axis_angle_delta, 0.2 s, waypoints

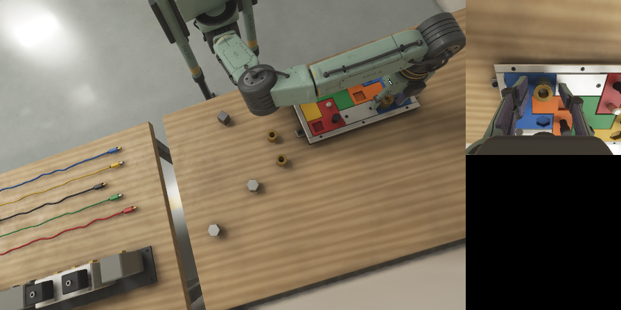R 668 334 55, 0 0 -100, -11 -99 0, 56. Base. Camera 875 -111 769, -33 -3 -94, 38 91 -16

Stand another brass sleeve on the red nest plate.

position: 0.0 0.0 1.1
